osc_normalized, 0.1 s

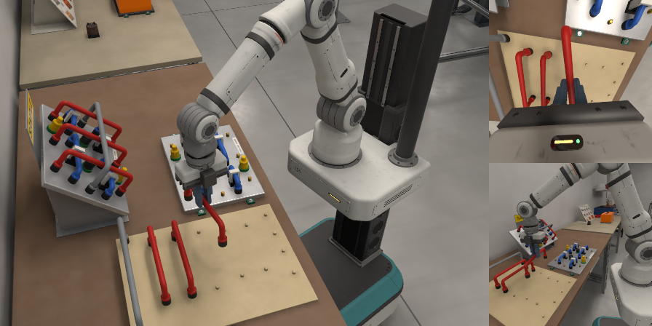R 569 42 137, 1 0 -100, -99 12 -1, 12. Base. Camera 1025 784 978, -47 -60 -64, -79 62 0

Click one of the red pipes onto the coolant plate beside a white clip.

[-0.069, -0.110, 0.002, -0.003, 0.003, 0.114, 1.00, 0.000, 0.000, 0.000]
